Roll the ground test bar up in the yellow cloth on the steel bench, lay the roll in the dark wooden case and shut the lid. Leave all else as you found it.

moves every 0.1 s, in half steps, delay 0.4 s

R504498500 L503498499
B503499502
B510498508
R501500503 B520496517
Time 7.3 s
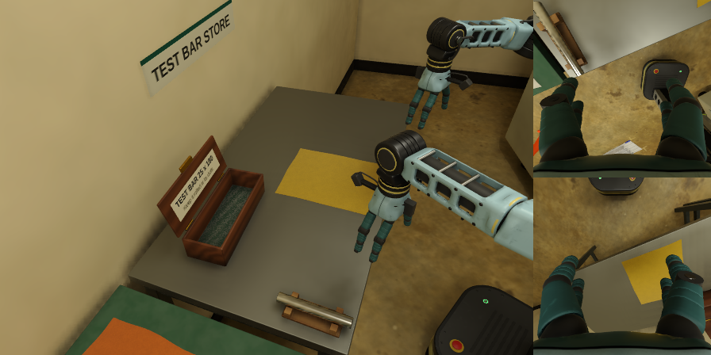C541 R604653483500600500430500429112t519434631i519566631m481566631r481434631e675612507 L552663384498600500572502569112t519566631i519434631m481434631r481566631e600608326

B530493525
B539491532
R500502504 B546490539
B552490544
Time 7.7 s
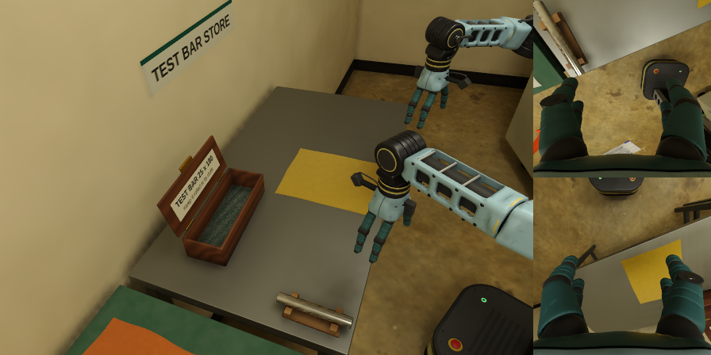C541 R603652483500600500431500428112t519434631i519566631m481566631r481434631e673612508 L552663384498600500571501570112t519566631i519434631m481434631r481566631e600608326

B555489547
B558489548
B558488548
B556489547
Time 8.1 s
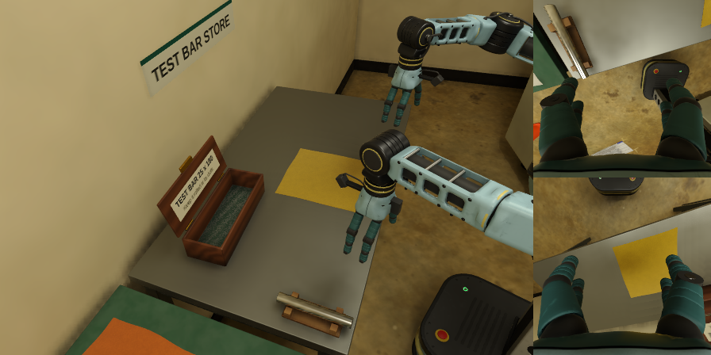C541 R585653489501600500438500421112t519434631i519566631m481566631r481434631e656612519 L545663385498600499564502577112t519566631i519434631m481434631r481566631e598608331

B552489544
B548490540
B541492534
B532494527
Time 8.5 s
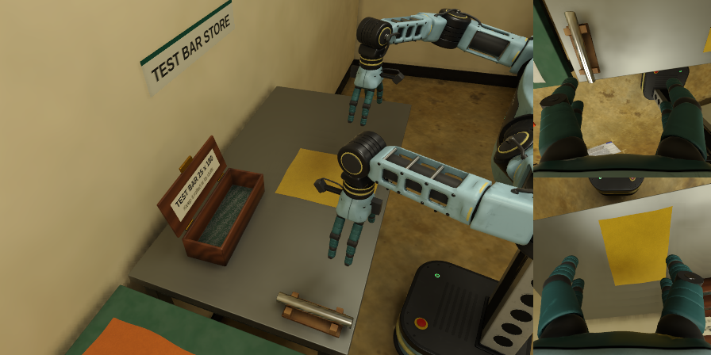C541 R560653493501600500450500413112t519434631i519566631m481566631r481434631e627612532 L535663384499600499553501585112t519566631i519434631m481434631r481566631e596608339

B522495518
B512497510
hold
hold
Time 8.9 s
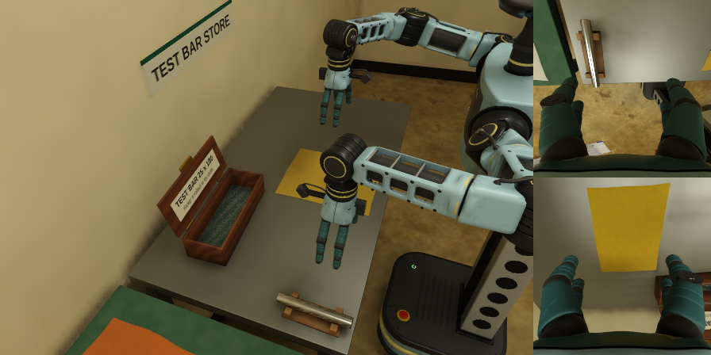C541 R541653494501600500460500408112t519434631i519566631m481566631r481434631e601612541 L527663383499600499543501590112t519566631i519434631m481434631r481566631e594608345

hold
L500500503
hold
hold
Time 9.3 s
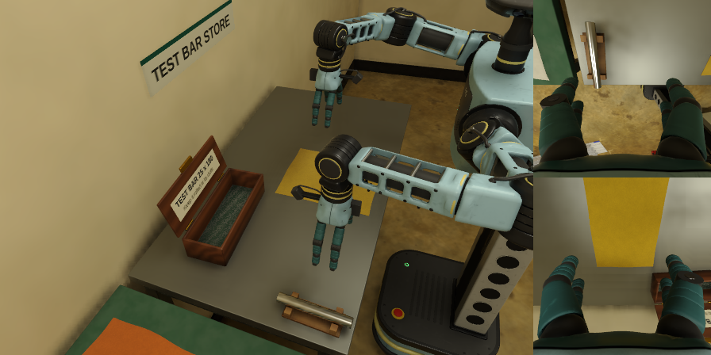C541 R536653493501600500463500407112t519434631i519566631m481566631r481434631e592612543 L526663382499600499540501591112t519566631i519434631m481434631r481566631e593607346

hold
hold
hold
hold
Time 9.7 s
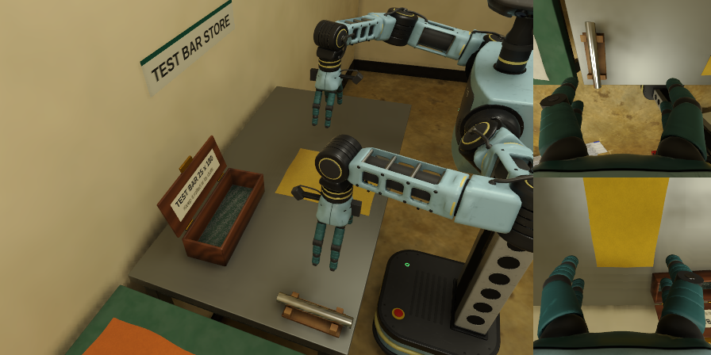C541 R536653494501600500462500407112t519434631i519566631m481566631r481434631e593612542 L526663382499600499540501591112t519566631i519434631m481434631r481566631e592608346

hold
E492501
E470502
E436505
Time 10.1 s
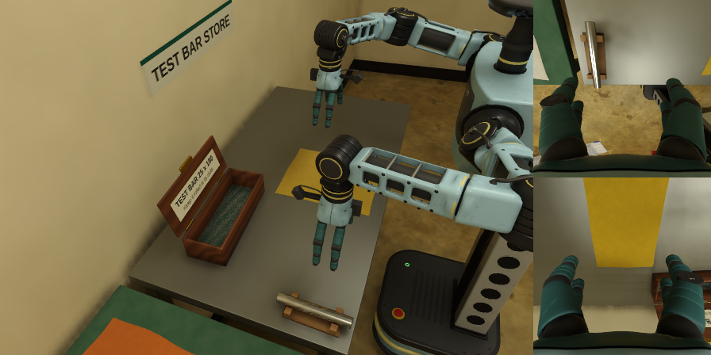C541 R536653493501600500462500407112t519434631i519566631m481566631r481434631e593612542 L526663382499600499540501591112t519566631i519434631m481434631r481566631e592608346

E403507
E378509
E367510
E373510
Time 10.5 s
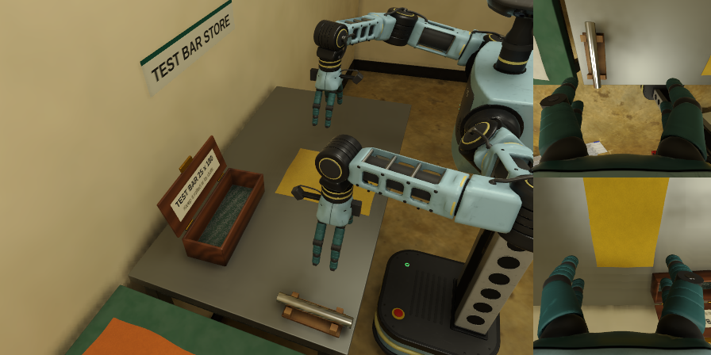C541 R536653493501600500462500407112t519434631i519566631m481566631r481434631e593612542 L526663382499600499540501591112t519566631i519434631m481434631r481566631e592608346

E395508
E430505
hold
hold
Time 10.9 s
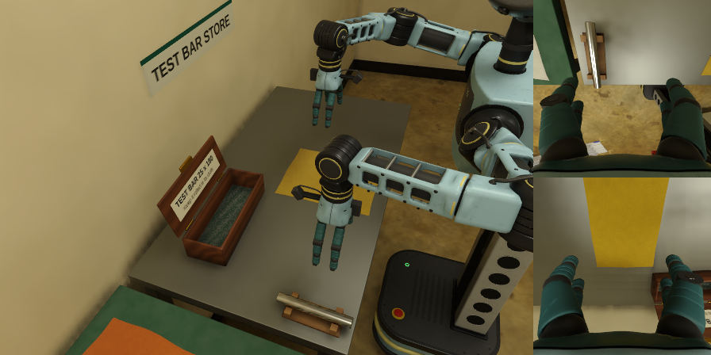C541 R536653494501600500462500407112t519434631i519566631m481566631r481434631e593612542 L526663382499600499540501591112t519566631i519434631m481434631r481566631e592608346

hold
hold
hold
hold
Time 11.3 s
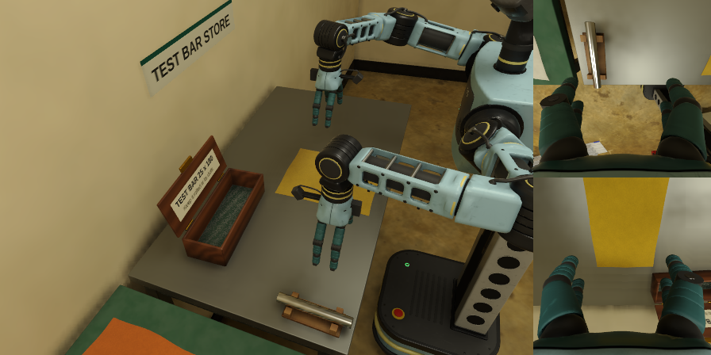C541 R536653494501600500462500407112t519434631i519566631m481566631r481434631e593612542 L526663382499600499540501591112t519566631i519434631m481434631r481566631e592608346

R518512509500486500500t500502500i500498500m500498500r500502500 L496516490t500498500i500503500m500503500r500498500
R537528517500468500500t500512500i500488500m500488500r500512500 L485536477t500488500i500512500m500512500r500488500
R559550528500448500500 L470562455t500488500i500512500m500512500r500488500
R578564537500430500500t500511500i500489500m500489500r500511500 L458582438500502500500t500489500i500511500m500511500r500489500
R594580544500414500500t500511499i500490499m500490499r500510499 L453592428t500489500i500511500m500511500r500489500
R606588552500402498500t500511500i500489500m500489500r500511500 L457594426498502502500t500489500i500511500m500511500r500489500
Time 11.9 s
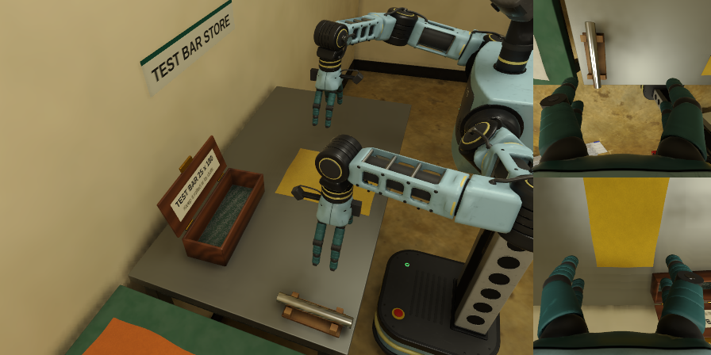C541 R537653494501600500464500407112t519435631i519565631m481565631r481435631e593612543 L526663382499600499540501591112t519566631i519435631m481435631r481566631e592608346

R616598555500394498500t500511500i500489500m500489500r500511500 L467582437t500490500i500511500m500511500r500489500
R624602557500392498500t500512500i500488500m500488500r500512500 L478564455t500497500i500506500m500506500r500494500
R626606559500390498500t500512500i500489500m500489500r500511500 L487538472t500486499i500522498m500522498r500479498
R623604561500394498500t500512500i500489500m500489500r500511500 L496518488498502502500t500496500i500506500m500506500r500495500
